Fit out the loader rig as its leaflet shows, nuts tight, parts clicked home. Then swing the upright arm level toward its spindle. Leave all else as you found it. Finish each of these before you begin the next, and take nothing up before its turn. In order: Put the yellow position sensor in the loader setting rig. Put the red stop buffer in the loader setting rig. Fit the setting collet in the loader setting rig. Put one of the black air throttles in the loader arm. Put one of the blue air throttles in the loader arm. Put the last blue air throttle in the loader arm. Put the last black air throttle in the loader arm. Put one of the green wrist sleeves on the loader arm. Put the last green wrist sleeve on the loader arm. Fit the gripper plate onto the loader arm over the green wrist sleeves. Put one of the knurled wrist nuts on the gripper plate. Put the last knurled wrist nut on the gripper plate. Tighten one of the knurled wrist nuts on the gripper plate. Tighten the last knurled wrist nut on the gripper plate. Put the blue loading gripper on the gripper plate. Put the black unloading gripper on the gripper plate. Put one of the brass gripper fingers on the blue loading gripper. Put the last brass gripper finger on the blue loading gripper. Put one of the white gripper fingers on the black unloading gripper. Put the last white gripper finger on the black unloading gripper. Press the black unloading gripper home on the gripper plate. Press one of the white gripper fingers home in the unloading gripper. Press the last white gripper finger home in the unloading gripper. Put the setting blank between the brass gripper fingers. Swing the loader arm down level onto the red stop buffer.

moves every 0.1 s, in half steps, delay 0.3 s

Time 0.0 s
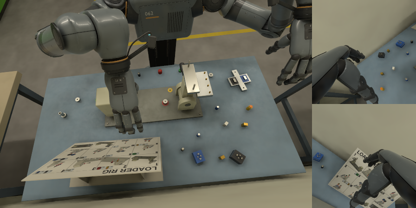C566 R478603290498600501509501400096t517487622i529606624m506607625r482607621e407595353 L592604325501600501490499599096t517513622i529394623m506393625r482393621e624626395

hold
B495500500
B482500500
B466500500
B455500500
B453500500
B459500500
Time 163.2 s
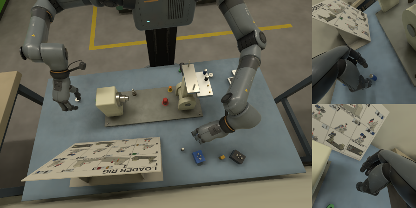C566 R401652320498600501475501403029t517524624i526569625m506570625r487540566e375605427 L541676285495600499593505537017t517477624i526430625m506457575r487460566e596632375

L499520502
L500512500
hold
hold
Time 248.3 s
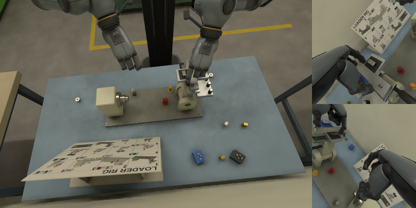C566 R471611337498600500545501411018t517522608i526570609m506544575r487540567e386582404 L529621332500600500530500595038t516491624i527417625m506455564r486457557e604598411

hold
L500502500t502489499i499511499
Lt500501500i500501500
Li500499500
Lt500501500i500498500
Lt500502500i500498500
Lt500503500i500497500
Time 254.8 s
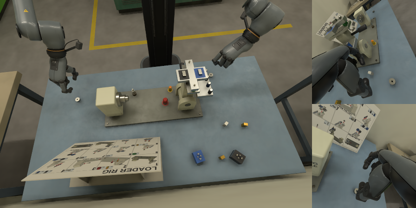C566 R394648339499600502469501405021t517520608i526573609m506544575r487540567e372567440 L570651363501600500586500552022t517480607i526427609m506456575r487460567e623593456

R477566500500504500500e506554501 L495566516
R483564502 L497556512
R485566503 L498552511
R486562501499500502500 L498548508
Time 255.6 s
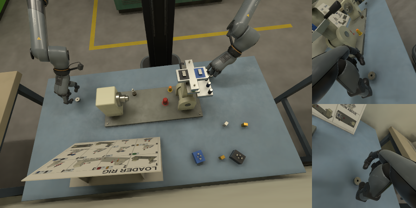C566 R382677340499600502463502407021t517520608i526573609m506544575r487540567e375587439 L568678370501600500586499552022t517480607i526427609m506456575r487460567e618603460

R497512501 L501506503
hold
L500500500
hold
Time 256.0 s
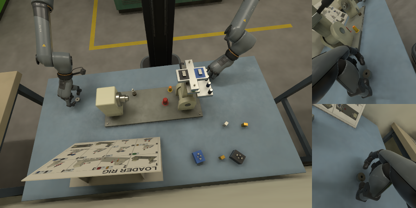C566 R380683340499600502463501407021t517520608i526573609m506544575r487540567e376591438 L568682370501600500586499552022t517480607i526427609m506456575r487460567e617605460

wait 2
R500502500 L500502500500502500500
R500506500 L500506500
R500510500 L501512498
R500512500 L501514498
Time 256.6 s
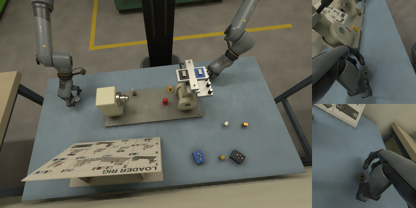C566 R380683340499600502463501407021t517520608i526573609m506544575r487540567e376591438 L568682370501600500586499551022t517480607i526427609m506456575r487460567e617605460

R500512500e503514502 L501512498
R500510500 L500510500
R500506500 L500508500
R500504500 L502506501
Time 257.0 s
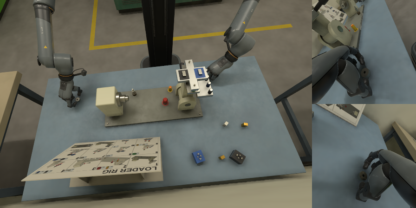C566 R380686340499600502463501407021t517520608i526573609m506544575r487540567e377592438 L568684370501600500586499551022t517480607i526427609m506456575r487460567e617606459

hold
hold
hold
R500500500 L500502500
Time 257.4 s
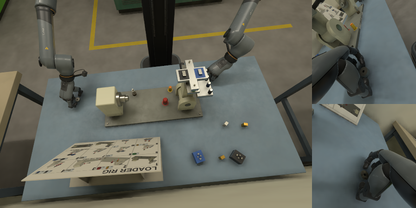C566 R380687340499600502463501407021t517520608i526573609m506544575r487540567e377594438 L568686370501600500586499551022t517480607i526427609m506456575r487460567e616607459

R500502500
L500502500
R500502500 L500502500
R500502500
R500504500 L500502500
hold
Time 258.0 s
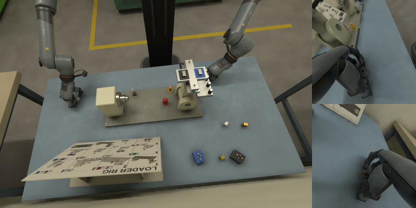C566 R380687340499600502463501407021t517520608i526573609m506544575r487540567e377595438 L568687370501600500586499551022t517480607i526427609m506456575r487460567e616607459

L500502500
hold
hold
hold
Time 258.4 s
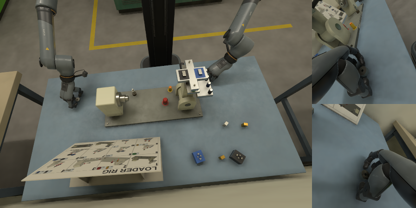C566 R380688340499600502463501407021t517520608i526573609m506544575r487540567e378595438 L568687370501600500586499551022t517480607i526427609m506456575r487460567e616607459

Rt500505500i500495500 Lt500496500i500505500
hold
R500502500 Lt500496500i500505500
R500502500i500496500 Li500505500
Rt500501500i500496500 Lt500498500i500505500
Rt500502500i500496500 Lt500498500i500505500
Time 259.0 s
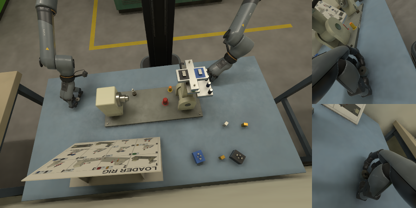C566 R380688340499600502463501407015t517524608i526568608m506544575r487540567e378595438 L568687370501600500586499551017t518477607i526432609m506456575r487460567e616608459

Rt500503500i500496500 Lt500497500i500505500
R500504500t500504500i500496500 Lt500501500i500501500
Rt500500499i500499500 L500502500t500498499i500502498m500500499r500500499
R500502500t500502499i500498499m500500498r500500498 Lt501496498i500504497m500500497r500500497
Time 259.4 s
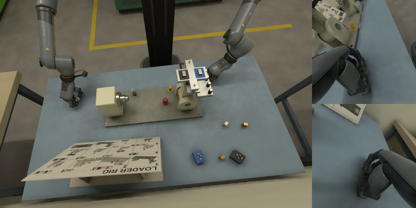C566 R380688340499600502463501407011t518526607i526564608m506544575r487540567e378595438 L568687370501600500586499551012t518475607i525437609m506456575r487460567e616608459

Rt501504499i500496498m500500497r500500497 L498502499
Rm500500497 L498502499t500495499i499505498m500500497r500500497
R500502500t501505499i500495498m500500497r500500497 L500504500t500496499m500500497r500500497
Rm500500497r500500497 Lm500500497r500500497
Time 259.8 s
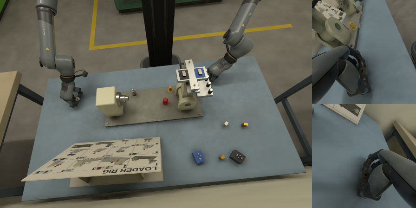C566 R380688340499600502463501407010t517527607i525563608m506544574r487540566e378595438 L568687370501600500586499551010t518473607i525438608m506456573r487460565e616608459

Rm500500497r500500497 L500502500m500500497r500500497
R500504500m500500497r500500497
Lm500500497r500499497
R500502500m500500497r500501497
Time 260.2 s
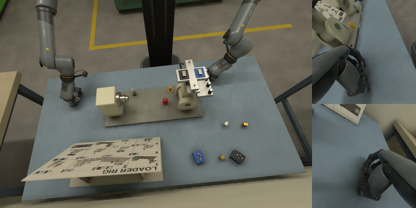C566 R380688340499600502463501407009t517528607i525563608m506544570r487540562e378595438 L568687370501600499586500551009t517472607i525437608m506456569r487460561e616608459

Lm500500497r500499498
Rm500500497
Rm500501498r500501499
Lm500499498r500499499
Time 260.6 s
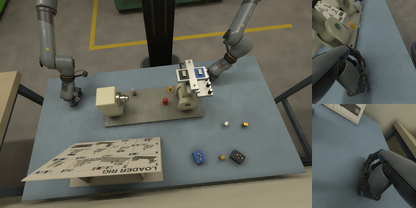C566 R380688340499600502463501407009t517528607i525563608m506544566r487541558e378595438 L568687370501600499586499551009t517472607i525437608m506456566r487459558e616608459

hold
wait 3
L500500500
R500500500 L500498500
R500496500 L500492500
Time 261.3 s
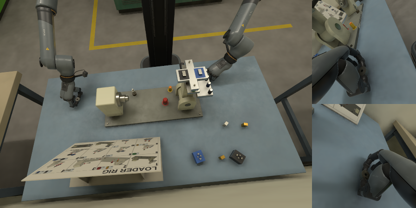C566 R380688340499600502463501407009t517528607i525563608m506545564r487542557e378595438 L568687370501600500586499551010t517472607i525437609m506455563r486457556e616608459

R498490499 L500486500
R498484499 L500480500
R500480500 L500474500
R502474501 L501464498
R503470502500498500500 L500454496
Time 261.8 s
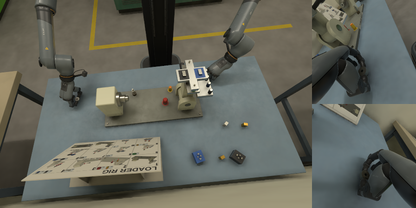C566 R380686340499600502463501407009t517528607i525563608m506545564r487542557e377594438 L568685370501600500586499551010t517472607i525437609m506455563r486457556e617606459

R506462501 L501442494500502500500
R509454501500498500500 L503432490
R512444500 L503424488501502498500
R514438504500496500500 L504422486
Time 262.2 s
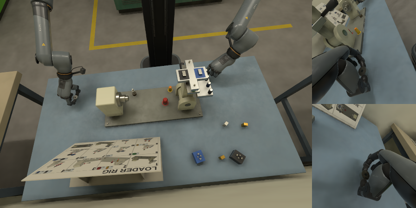C566 R381680340499600502463501407009t517528607i525563608m506545564r487542557e375589439 L568675369501600499586499550010t517472607i525437609m506455563r486457556e619602460

R516434505500496500500e491452508 L503418483
R518436506500496500500 L502416480500502500500
R520438505500494500500 L502416480
R526438503500492500500 L500416479502502501500
